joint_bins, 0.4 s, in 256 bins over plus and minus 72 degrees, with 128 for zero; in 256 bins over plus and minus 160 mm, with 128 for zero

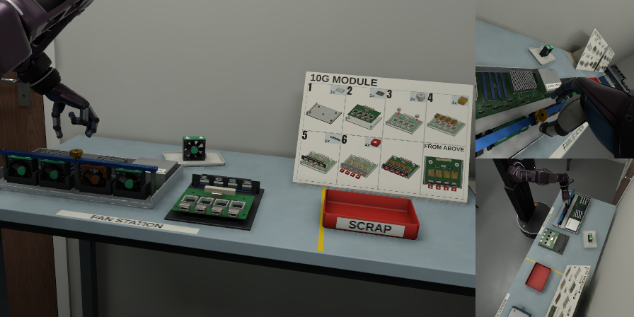R joints 118 15 -135 111 81 -77 146, 482 -104 138, 0 0 -100, 58 -82 0, 48, tips 13 9 105, 20 70 105, 5 70 105, -8 34 56, -18 33 50. Torso joints 705. Base. Camera -511 -631 447, 94 15 -31, 17 -98 5

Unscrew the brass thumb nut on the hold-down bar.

127 124 121 128 127 135 133 122 128 132 128 128 126 128 128 126 128 128 128 128 128 128 128 128 128 128 128
